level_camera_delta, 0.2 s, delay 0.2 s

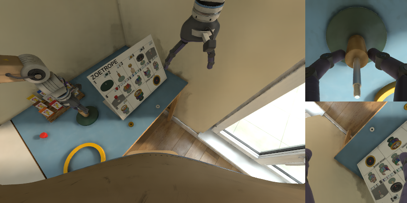R 119 285 305, 0 100 0, -100 0 0, 126, tips 0 -74 146, 0 74 147. L -383 586 282, 0 100 0, 94 0 -35, 31, tips 0 25 146, 0 -23 146. Base. Camera 1388, 0 86 50, 100 0 0

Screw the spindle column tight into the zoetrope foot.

R500500500500500500500 L500500500500494500513t500505500i500493500
